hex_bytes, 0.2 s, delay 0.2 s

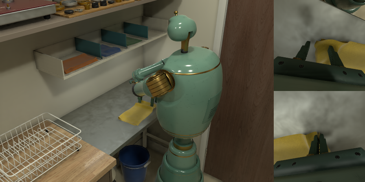R 15 1038 1758, 6 100 -7, 52 3 85, 4. L 116 1033 1716, -10 99 4, -52 -2 -85, 53. Base. Camera 1919, 0 48 88, 100 1 0

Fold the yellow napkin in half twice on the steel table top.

800800800800800800FB97F28167848187F77FE8F4800800800
